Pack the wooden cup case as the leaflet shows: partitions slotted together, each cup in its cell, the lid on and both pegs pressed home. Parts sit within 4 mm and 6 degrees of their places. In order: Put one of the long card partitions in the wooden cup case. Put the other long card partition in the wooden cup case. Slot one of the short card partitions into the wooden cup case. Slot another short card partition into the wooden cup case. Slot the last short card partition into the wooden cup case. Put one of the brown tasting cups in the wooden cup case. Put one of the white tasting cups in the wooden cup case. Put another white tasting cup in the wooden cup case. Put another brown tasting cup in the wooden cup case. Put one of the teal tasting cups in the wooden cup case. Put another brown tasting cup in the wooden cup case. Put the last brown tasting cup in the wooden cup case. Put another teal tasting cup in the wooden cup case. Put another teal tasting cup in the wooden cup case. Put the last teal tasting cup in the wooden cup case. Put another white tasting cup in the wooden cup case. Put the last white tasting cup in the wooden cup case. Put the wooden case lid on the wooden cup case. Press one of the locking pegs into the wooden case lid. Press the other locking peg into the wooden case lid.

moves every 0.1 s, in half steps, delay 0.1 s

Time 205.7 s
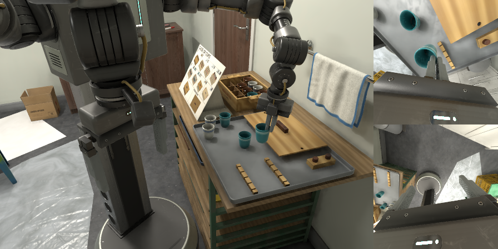C532 R470579333500600500431500427110e411501330 L563645457492600505586510450005e570549505

L512498593
L510498593
L510498595
L509498597e485482585
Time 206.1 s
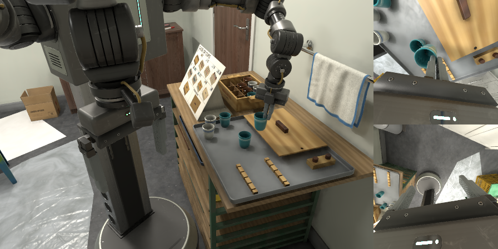C532 R470579333500600500431500428110e411501330 L565644477492600505586510450005e570547524

L510498595
L510498595
L508500594
L507502596
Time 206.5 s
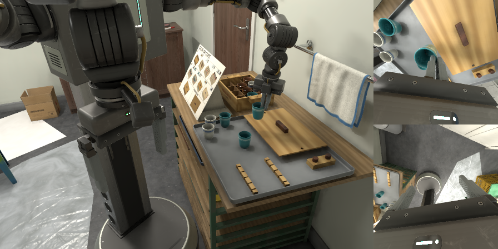C532 R470579333500600500431500428110e411501330 L567644498491599505586510450005e566544543

L510500595
L511496595
L510498595
L505500595
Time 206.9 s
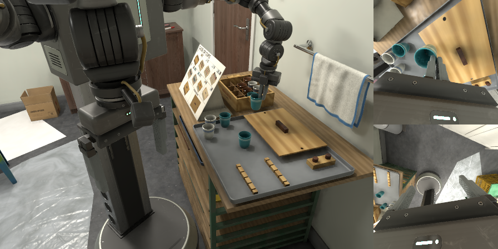C532 R470579333500600500431500428110e411501330 L570644519491599505586510450005e558541560

L503500597
L503500597
L500500598
L499498596
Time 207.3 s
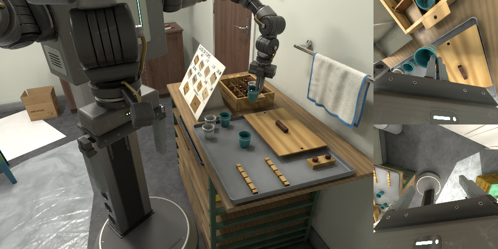C532 R470579333500600500431500428110e411501330 L570645540491599505586510450005e549537573

L495496594
L491496593
L488496597
L488498597
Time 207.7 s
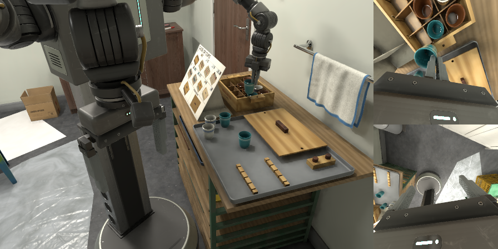C532 R470579333500600500431500428110e411501330 L569644561491599505586510450005e540533582

L491498593
L492498591
L492500589e476494518
L492500583e480498513
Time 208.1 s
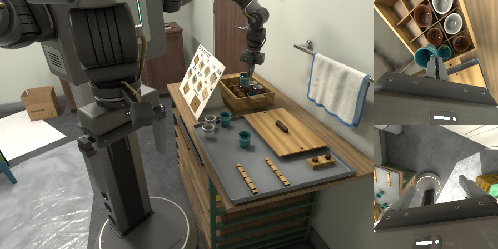C532 R470579333500600500431500428110e411501330 L567644581491599505586510450005e533529588

L493500579e487496509
L492498577502500501500e489498507
L494498571
L495500567
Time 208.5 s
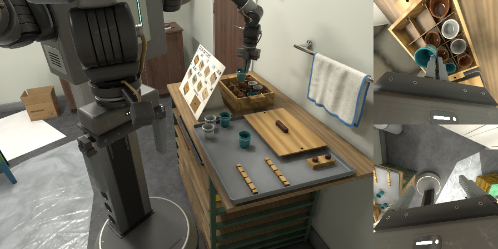C532 R470579333500600500431500428110e411501330 L565644598491599505586511450005e529529590

L493498565
L494500561
L494506555
L496514549
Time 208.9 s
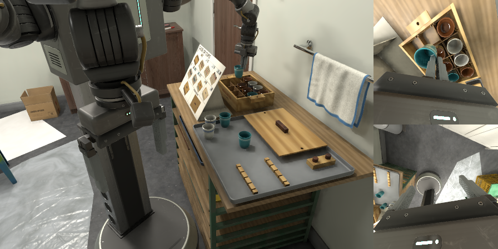C532 R470579333500600500431500428110e411501330 L564644612491599506586511450005e529529590

L497528530
L499542512
L501544502e538524472
L502540501
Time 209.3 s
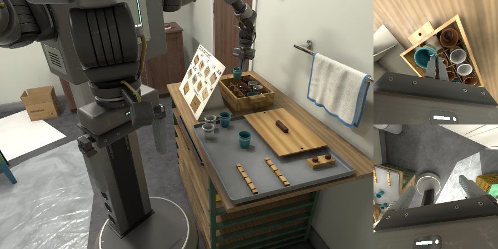C532 R470579333500600500431500428110e411501330 L564652618491599506586511450005e534534587

L499534502
L500534500
L500530500
L498528499
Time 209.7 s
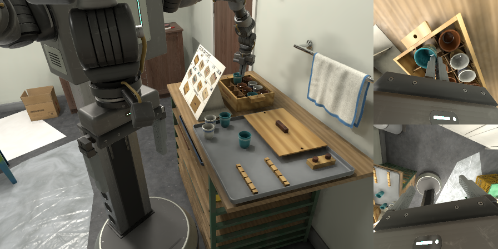C532 R470579333500600500431500428110e411501330 L564659618491599506586511450005e542540580

L500522500
L498520499
L500516500
L500512500
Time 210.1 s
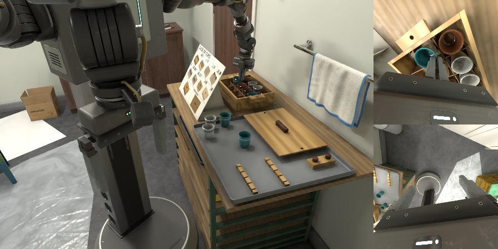C532 R470579333500600500431500428110e411501330 L564665618491599506586511450005e545546576

L500506500
hold
hold
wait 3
L498502499e496500505
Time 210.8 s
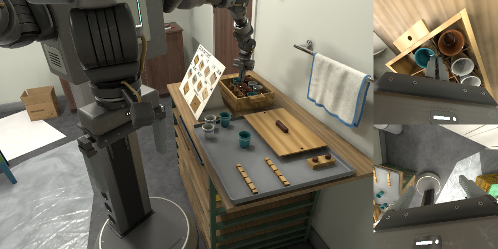C532 R470579333500600500431500428110e411501330 L564666618491599506586511450005e545549575

L498504499e496504505
L498504501e497506503
L500506500e498508501
L500506500
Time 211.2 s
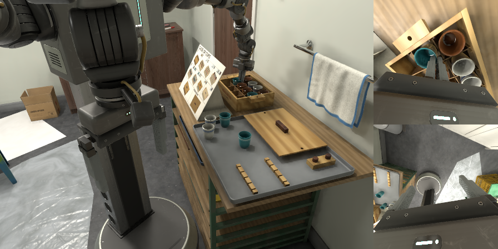C532 R470579333500600500431500427110e411501330 L564667618491599506586511450005e544550576

L498504499
L498504499
L498504499
hold
